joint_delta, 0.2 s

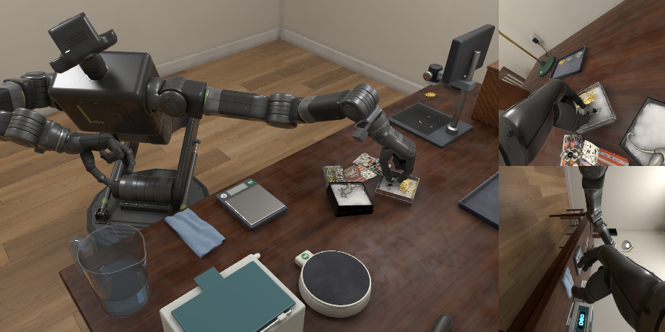R joints 133 14 -86 89 -42 44 86, 528 184 98, 38 63 -68, -80 59 11, 40, tips 15 19 124, 24 74 125, 7 74 125, -10 40 66, -21 39 60. L joints 27 84 43 59 37 -86 30, 386 853 34, 1 7 -100, -23 -97 -7, 4, tips 15 -33 125, 16 -60 125, 6 -44 74, -10 -40 66, -22 -39 60. Torso joints 24. Camera 1295 601 750, -78 -11 -61, -12 99 -1

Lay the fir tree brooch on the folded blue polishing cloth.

R500500500500500500500501t500500500i500500500m500500500r500500500l501500499 L502503502502500495500504t501503500i500497500m500500500r500500501l500500501
